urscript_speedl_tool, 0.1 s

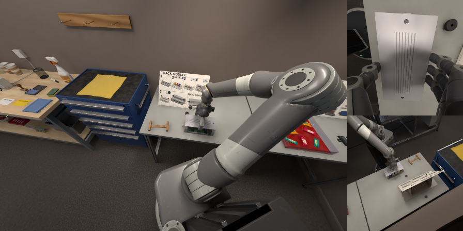R 200 697 515, 0 100 0, 16 0 99, 106, tips 0 -68 176, 30 61 178, 0 61 178, -30 61 178. Base. Camera 788, 0 78 63, 100 0 0

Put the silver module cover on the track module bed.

speedl(in_tool([-0.007, 0.000, 0.017, 0.00, 0.00, 0.00]), a=5)
rq_move(102)
set_thumb([0.000, 0.000, 0.000])
set_index([0.000, 0.000, 0.000])
set_middle([0.000, 0.000, 0.000])
set_ring([0.000, 0.000, 0.000])
set_base([0.000, 0.000, 0.00])
